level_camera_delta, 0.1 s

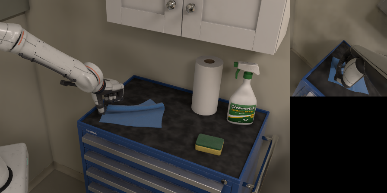R -162 796 1164, 4 99 10, 31 -11 94, 0, tips 24 56 154, 27 74 156, 9 64 89, -15 61 79, -31 60 72. Camera 1791, 0 53 85, 100 0 0

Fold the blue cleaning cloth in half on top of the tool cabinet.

R495484490500491500500t504520489i504482489m500500500r500500500l501500500
